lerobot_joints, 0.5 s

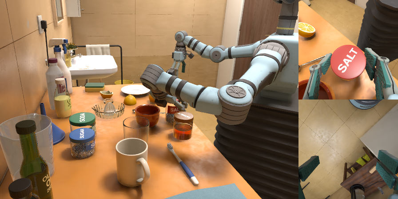R joints 70 0 45 0 -115 0, 553 -212 24, 0 0 -100, 0 100 0, 120. L joints 10 74 94 123 -93 102, 322 333 64, 2 -74 -67, -100 -3 0, 73. Torso joints 287. Camera -33 1104 419, 48 -80 -37, -85 -52 2
{"right_j1.pos": 69.5, "right_j2.pos": 0.0, "right_j3.pos": 45.4, "right_j4.pos": 0.0, "right_j5.pos": -115.0, "right_j6.pos": 0.0, "right_grip.pos": 100, "left_j1.pos": 9.8, "left_j2.pos": 74.0, "left_j3.pos": 94.1, "left_j4.pos": 122.5, "left_j5.pos": -93.4, "left_j6.pos": 101.9, "left_grip.pos": 61, "t1.pos": 287.4}

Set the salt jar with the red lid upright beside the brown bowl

{"right_j1.pos": 69.5, "right_j2.pos": 0.0, "right_j3.pos": 45.4, "right_j4.pos": 0.0, "right_j5.pos": -115.0, "right_j6.pos": -0.1, "right_grip.pos": 100, "left_j1.pos": 18.5, "left_j2.pos": 76.7, "left_j3.pos": 93.9, "left_j4.pos": 126.2, "left_j5.pos": -98.9, "left_j6.pos": 108.1, "left_grip.pos": 94, "t1.pos": 287.4}
